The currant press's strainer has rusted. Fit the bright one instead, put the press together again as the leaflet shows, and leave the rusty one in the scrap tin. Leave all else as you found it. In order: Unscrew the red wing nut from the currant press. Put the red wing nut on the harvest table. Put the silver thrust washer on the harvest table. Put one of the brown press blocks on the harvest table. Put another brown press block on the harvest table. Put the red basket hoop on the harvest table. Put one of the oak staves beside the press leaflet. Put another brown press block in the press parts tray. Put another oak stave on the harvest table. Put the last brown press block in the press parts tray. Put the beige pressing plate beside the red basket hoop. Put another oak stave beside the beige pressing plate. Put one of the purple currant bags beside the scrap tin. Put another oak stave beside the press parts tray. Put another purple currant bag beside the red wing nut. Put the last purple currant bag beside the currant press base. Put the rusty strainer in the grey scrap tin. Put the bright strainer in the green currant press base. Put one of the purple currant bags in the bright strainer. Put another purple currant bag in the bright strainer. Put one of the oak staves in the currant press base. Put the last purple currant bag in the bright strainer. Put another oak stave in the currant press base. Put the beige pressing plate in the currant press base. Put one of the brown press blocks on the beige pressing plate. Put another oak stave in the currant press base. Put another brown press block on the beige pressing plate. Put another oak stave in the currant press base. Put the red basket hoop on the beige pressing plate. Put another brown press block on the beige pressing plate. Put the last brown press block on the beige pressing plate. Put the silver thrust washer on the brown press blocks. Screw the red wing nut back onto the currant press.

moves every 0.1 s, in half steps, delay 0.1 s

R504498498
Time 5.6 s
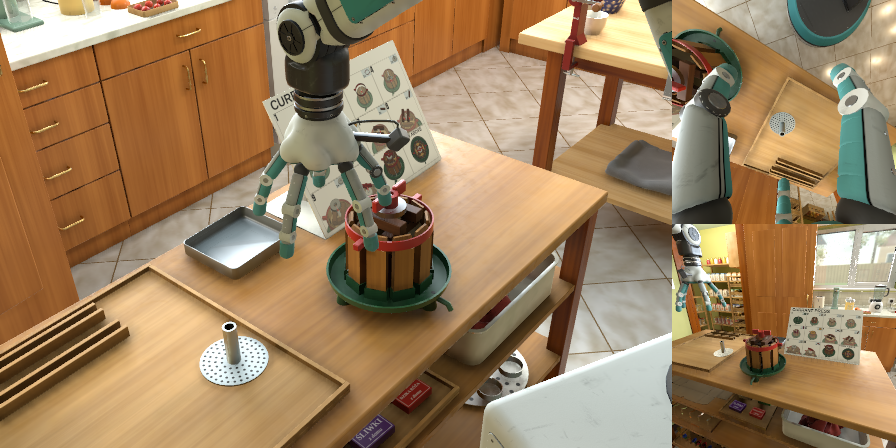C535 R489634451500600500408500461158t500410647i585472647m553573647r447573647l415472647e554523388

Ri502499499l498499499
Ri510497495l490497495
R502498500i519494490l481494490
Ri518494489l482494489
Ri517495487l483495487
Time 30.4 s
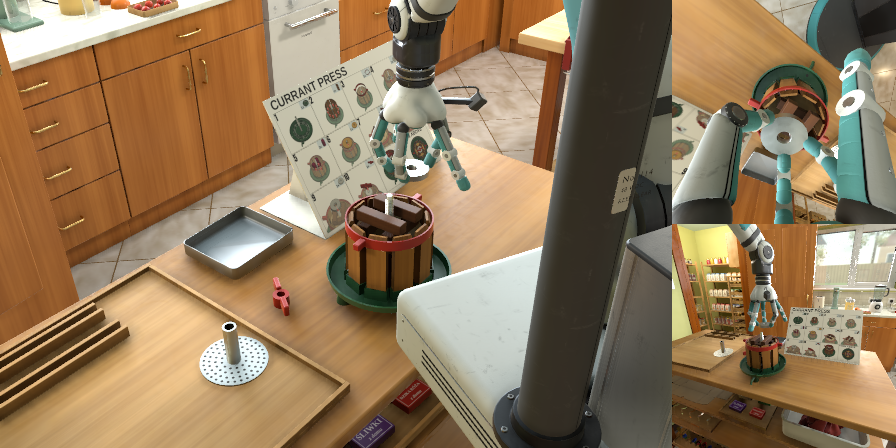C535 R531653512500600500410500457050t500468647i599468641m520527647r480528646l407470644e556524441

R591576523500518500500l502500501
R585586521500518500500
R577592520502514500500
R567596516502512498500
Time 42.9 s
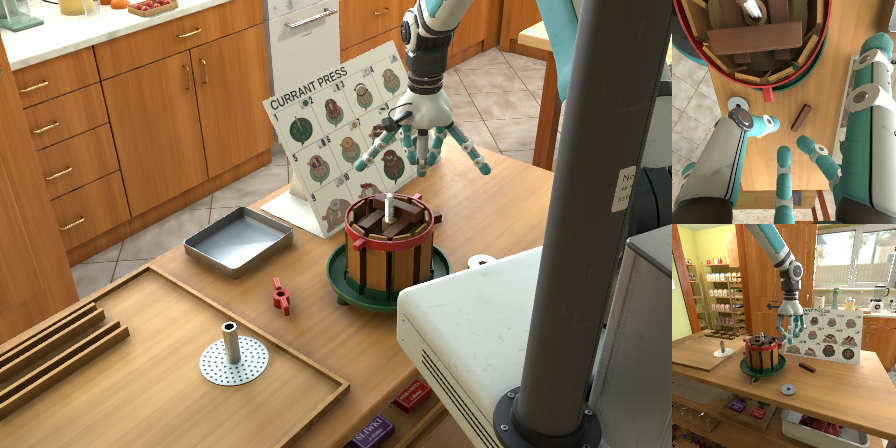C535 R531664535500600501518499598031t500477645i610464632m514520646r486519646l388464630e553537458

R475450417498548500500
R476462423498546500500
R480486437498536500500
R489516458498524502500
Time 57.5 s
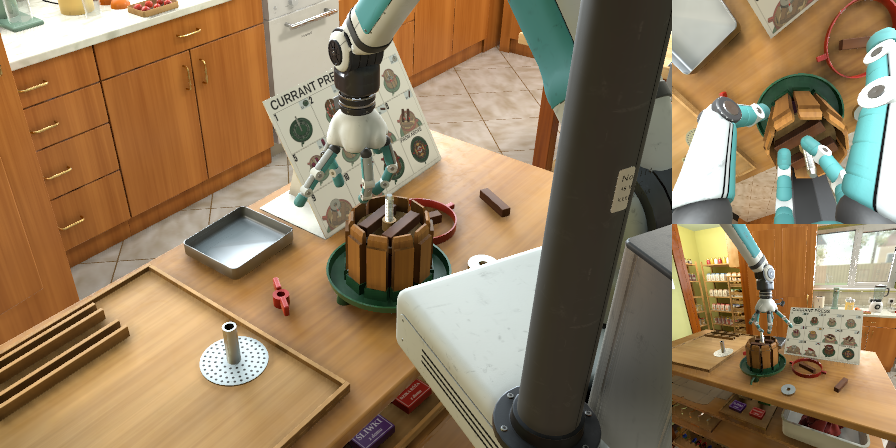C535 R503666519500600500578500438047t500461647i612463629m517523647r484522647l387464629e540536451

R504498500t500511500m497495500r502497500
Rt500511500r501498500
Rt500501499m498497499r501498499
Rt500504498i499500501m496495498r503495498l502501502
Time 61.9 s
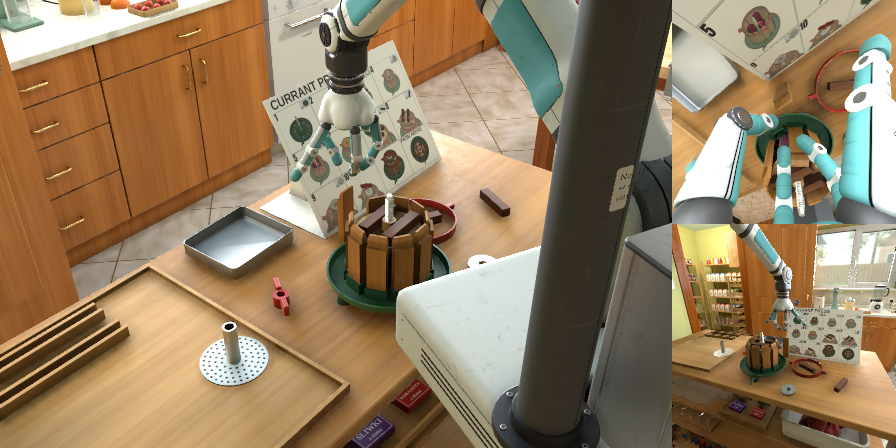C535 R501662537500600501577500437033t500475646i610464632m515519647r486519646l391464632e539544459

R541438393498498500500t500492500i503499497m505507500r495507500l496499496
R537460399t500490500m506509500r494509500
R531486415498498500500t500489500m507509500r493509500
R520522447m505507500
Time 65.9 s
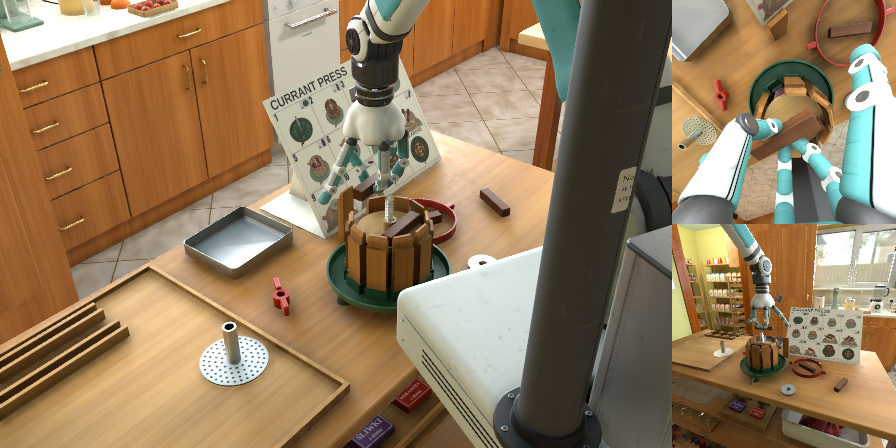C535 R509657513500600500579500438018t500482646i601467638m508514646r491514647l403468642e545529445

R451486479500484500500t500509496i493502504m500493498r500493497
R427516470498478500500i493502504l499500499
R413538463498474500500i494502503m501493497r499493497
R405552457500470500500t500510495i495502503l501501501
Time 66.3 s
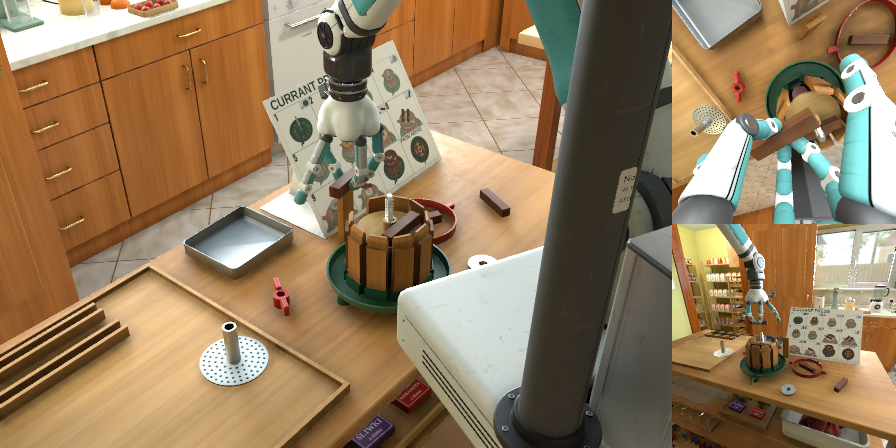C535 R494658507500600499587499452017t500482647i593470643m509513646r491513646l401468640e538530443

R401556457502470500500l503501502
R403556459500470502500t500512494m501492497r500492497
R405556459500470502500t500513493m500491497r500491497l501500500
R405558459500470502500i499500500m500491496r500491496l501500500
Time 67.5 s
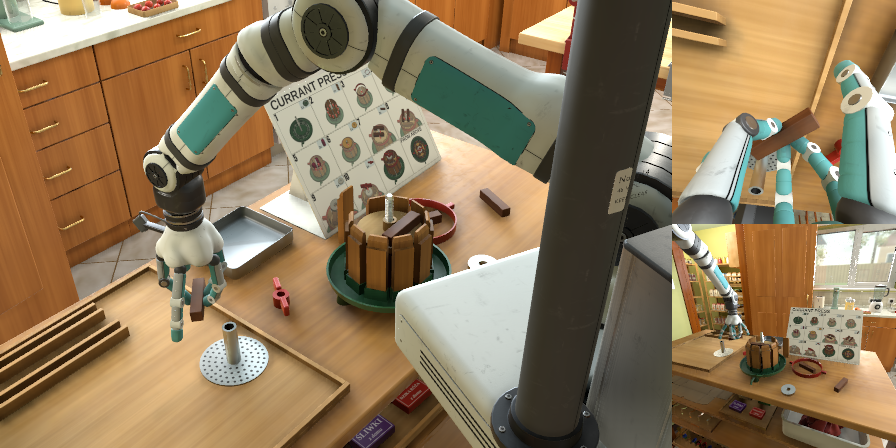C535 R433696482501600500599499512017t500482647i589471645m509513646r490513646l407470643e500565441

R486552492500494502500l503501502
R498534498t500507497m501496499r499496499l501500500
R502518500t500499500m499500500r500499500l498499499
Rm500501500r499500500
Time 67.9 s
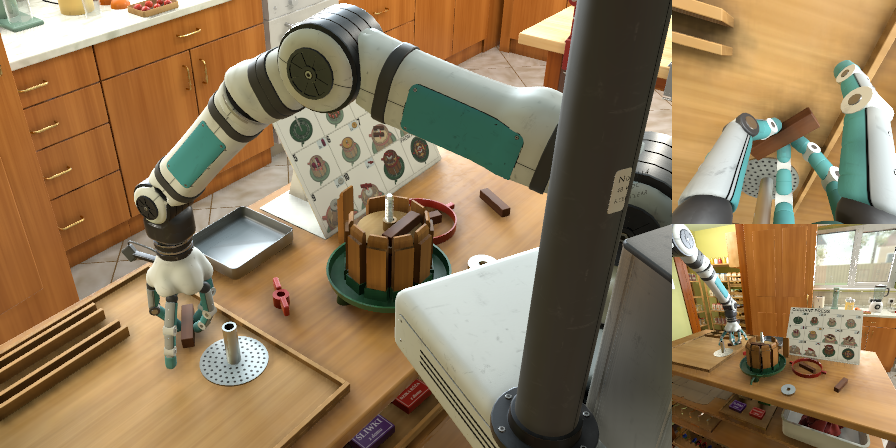C535 R429708480501600500599500517018t500481648i589471645m509513646r490513647l409470644e495577441

Rm501500500r499501500
R504498500t500500499m502501499
Rt500499499r499501499
Rt500496500i502499499m504504500r497504500l499500499
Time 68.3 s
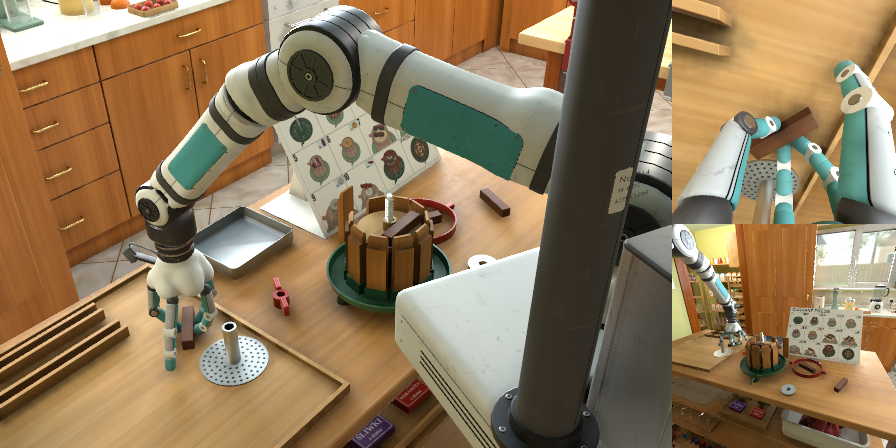C535 R429708480500600500599500516021t500479647i589471645m510514646r490514647l408470644e495577441

R502494498t500493500i511496494m505506501r495507500l489497494
R502476498t500495500i513496492l487496492
R504456498i516495490l487496491
R516432498500492500500i514496490m501502500l491497492
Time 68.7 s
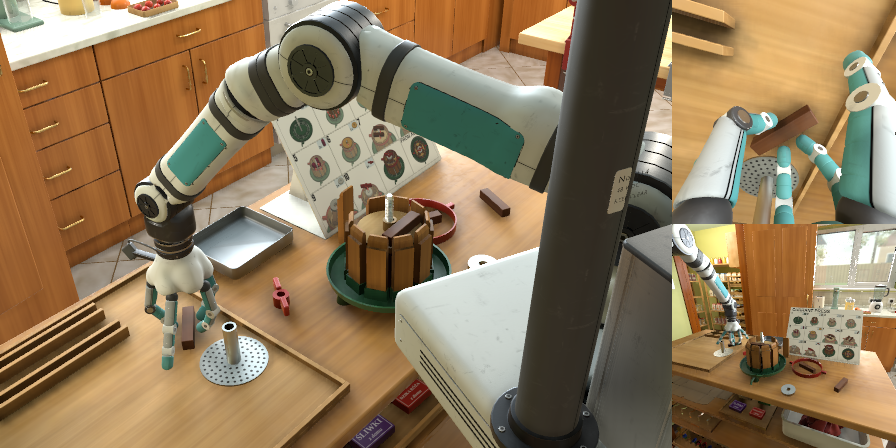C535 R429705480500600500599500516035t500473647i599468639m514520646r485520646l396466637e496576441

R530418497500482500500t500503499i511496491m499499500r501499500l491497492
R552418498500468500500t500506499m498497500r503496500
R572430500500456500500t500504498i502499498m499498499r502498499l495499496
R586440499500448500500t500500501i501500499m500499500r500499500l497499497
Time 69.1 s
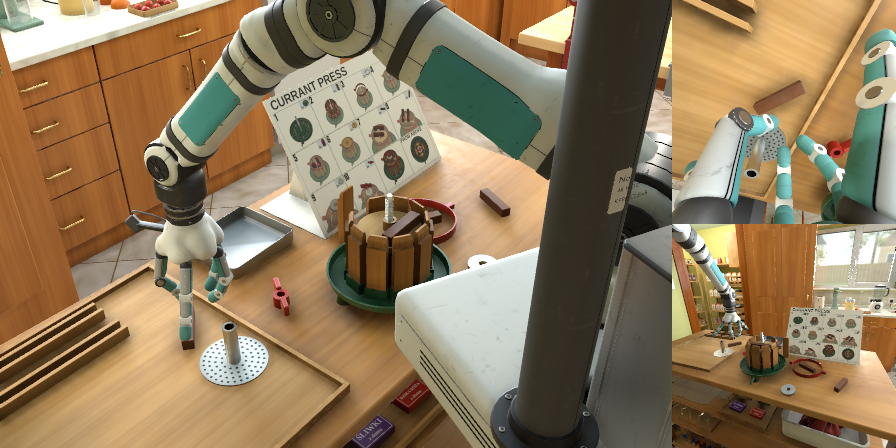C535 R437688480500600500594500534030t500477646i612463629m514519646r486519647l390464631e502560439

R590444499500444498500t500499501r500501500
R592448497500442498500t500503499i499500501m498498499r502497499l500500499
R590450497500442498500t500501500i501500500m499500500r500500501l499500499
R590450499498444498500t500501500r500499500
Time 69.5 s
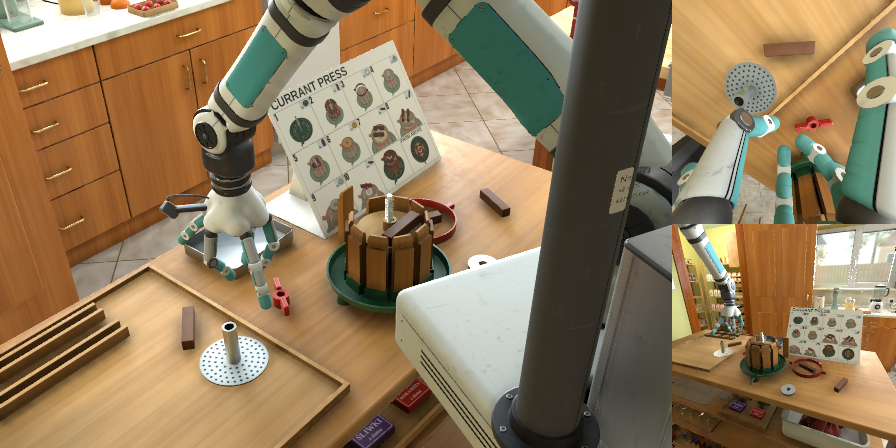C535 R457677480499600501571500571028t500478646i612463629m513518646r487518646l388464630e514543437

R590448501498444498500t500504498i498501502m498497498r502497498l502500502
R592448501500442500500t500501500i499500500m500499500r501499500l500500501
R592448499500442500500t500502499i499500501m499498499r502498499l501500501
R592450501500442498500t500505498i496501504m498496499r503496498l504501503
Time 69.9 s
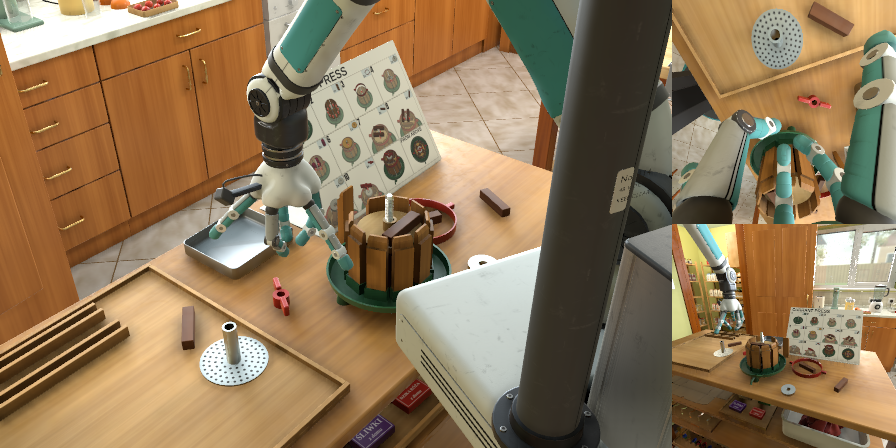C535 R477665480499600500534500594024t500480645i611464630m512517645r488516646l387463629e528530434

R590454505500442498500t500499501i501500499m501501501r499501501l500500499
R592462511500440498500t500498501i501500499m501501501r499501501
R595472517500440498500t500496502i503499497m501502502r498503502
R593482527500438498500
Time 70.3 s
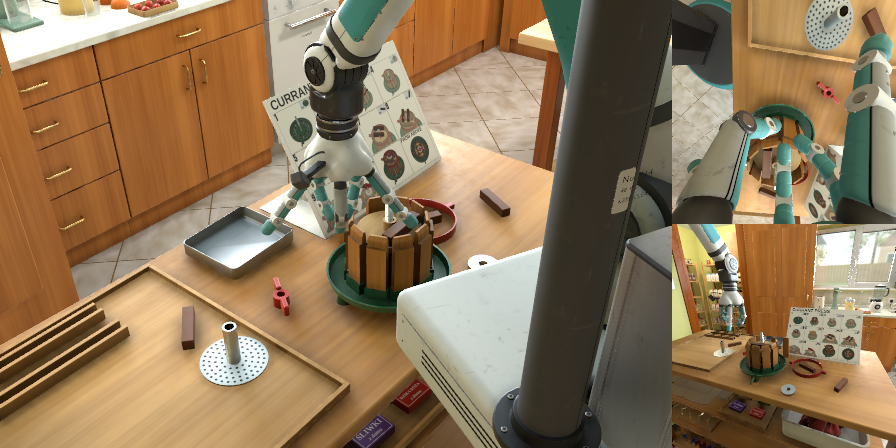C535 R499656483499600500483500599024t500480646i610464632m512516646r488516646l392465634e545520428

R591494535500438498500
R587508541500440498500i503499497
R583520545502442498500
R575528544502446498500
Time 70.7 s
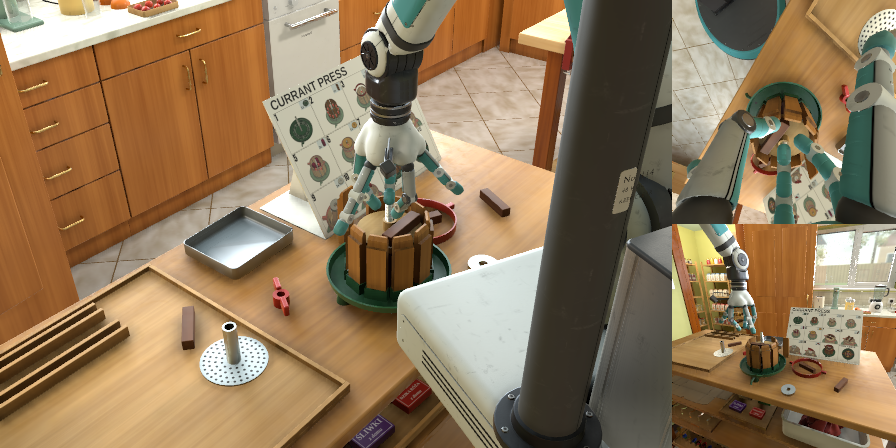C535 R516657491499600500445500584026t500479646i611464631m512517647r488517647l392465633e550519429

R565532540500452500500
R545534529500468500500
R526532513502484498500
R510520504502494498500
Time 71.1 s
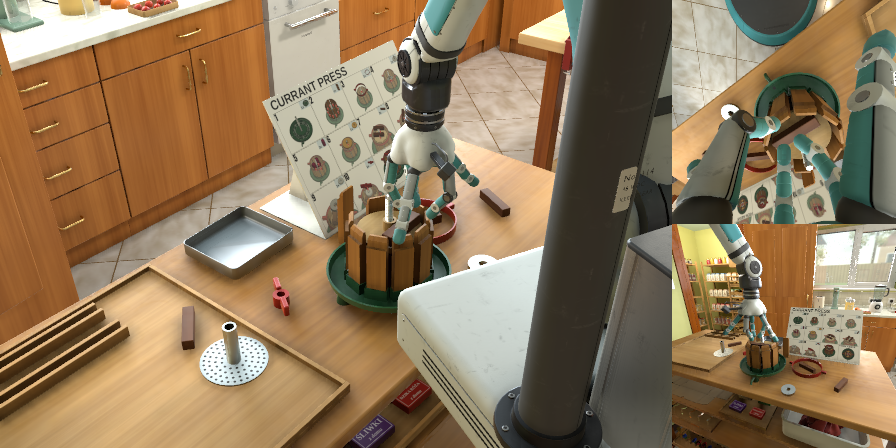C535 R528664498499600499423500563026t500479646i611464631m512517647r488517647l392465633e553522437

hold
hold
hold
hold
R504518498
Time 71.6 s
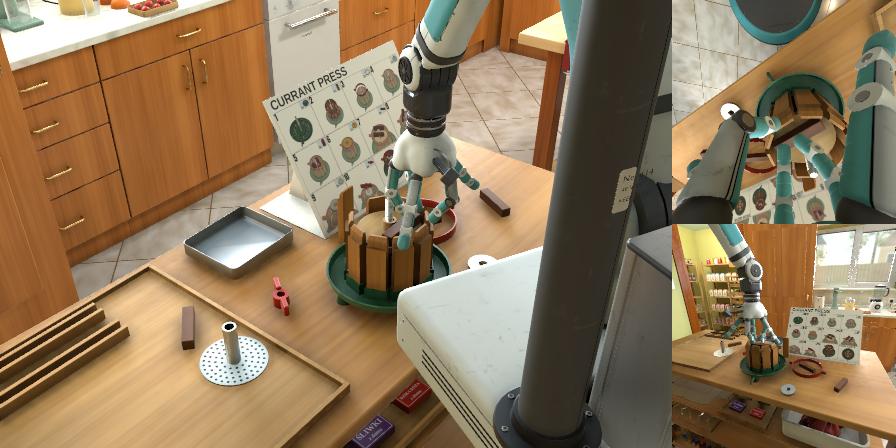C535 R528666499500600500422500562026t500479646i611464631m512517647r488517647l392465633e552523439

R506538496t500501500i501500499m499498500r501499500
R504542496t500505500m497495500r503496500
R502536498m497495500
R502520498t500505500i502499498m496495500r503496500
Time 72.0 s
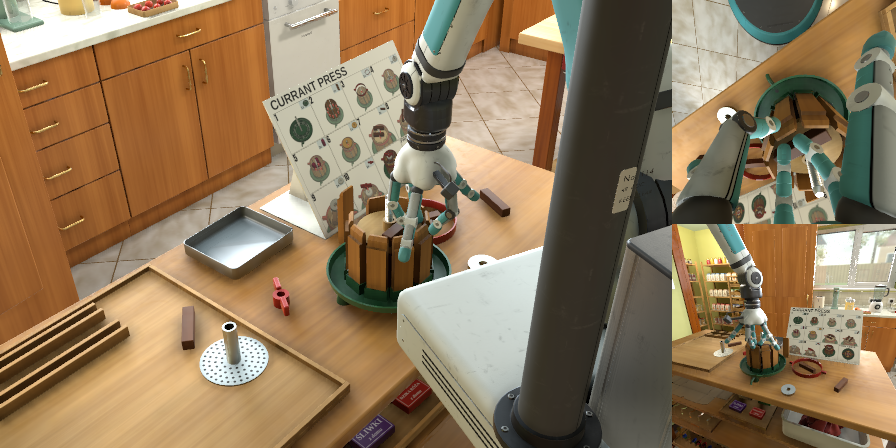C535 R529672498500600500422500562023t500481647i611464631m511515647r489516647l392465633e551526444

R504506498t500505500m496495500r503495500
R504502498t500505500m496495499r503495500
Rt500505500m496495499r503495499
R502500500t500502500m498498500r504495500
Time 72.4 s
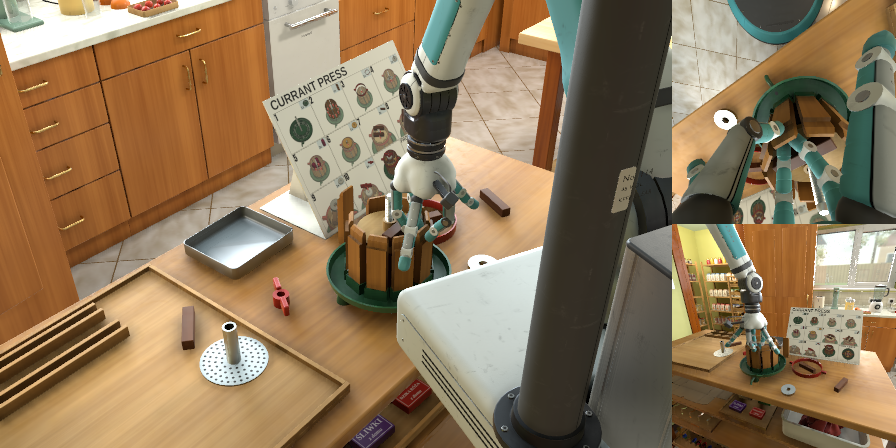C535 R529676498500600500422500562009t500487647i611464631m507509647r492510647l392465633e550528446

Rm499498499r502498499
Rt500507496i500500499m495494496r504495496l496499497
Rt500513492i497501502m492489492r507491492l499500499
Rt500517489i495502505m490487489r509488490l503501503
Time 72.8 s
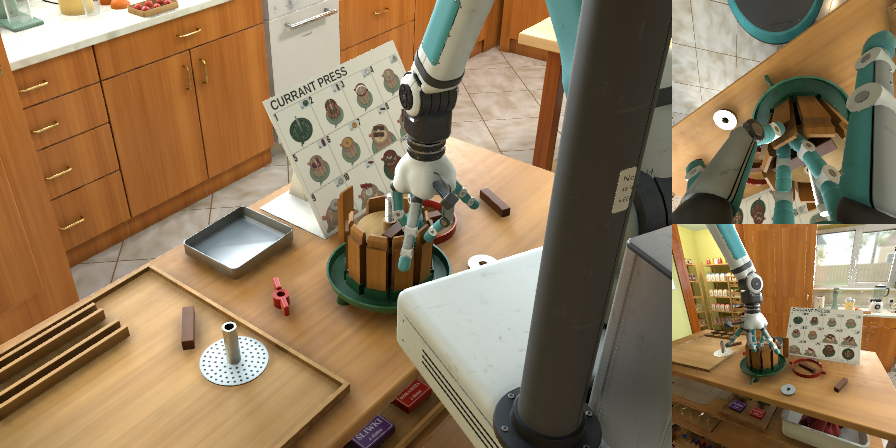C535 R529676498500600500422500562006t500488647i610464632m506508648r493509647l390464632e550528446

Ri495502504l506502505
R502488498i496501503m491487490l506502505
R502468498i495501503m491487491r509489492l506502505
R508454496i494502504l506502504
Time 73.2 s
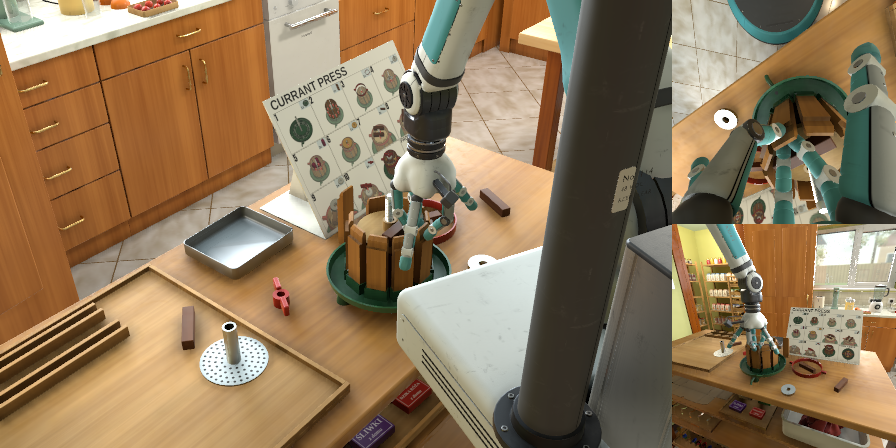C535 R529673498500600500422500562005t500489646i602467638m506508647r494508646l397467638e551526444

R516450490
R523462475i494502504
R529482459l504501502
R514496440500504500500l505501503
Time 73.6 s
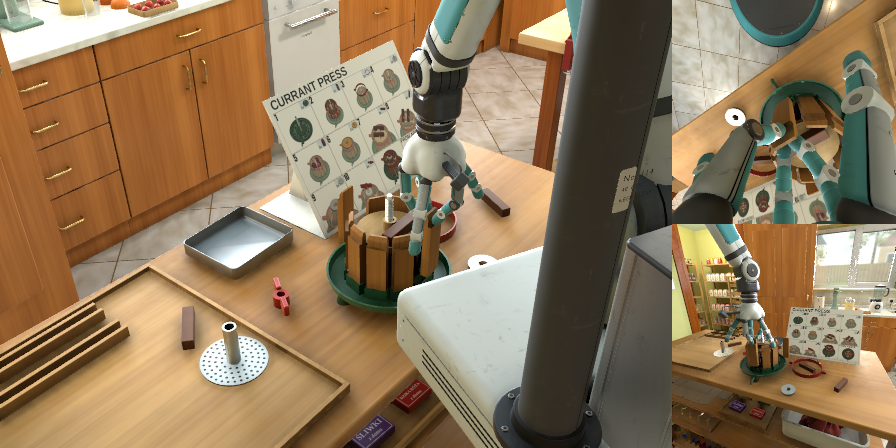C535 R532665494500600500422500562005t500489646i596469642m506508647r494508646l402468641e554522437

R482500423500510500500
R447502412498514500500l504501502
R421508414498518500500
R404518433500518500500
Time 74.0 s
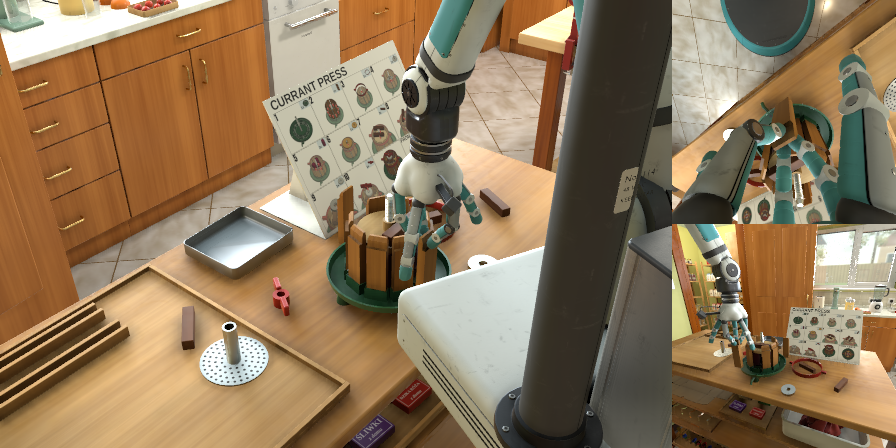C535 R526666477500600500427500569005t500489646i594469643m506508647r494508646l407469644e553518429

R393528459500518502500m491487490l502501501
R401542483498514502500
R426558496498510502500
R454560501500506502500
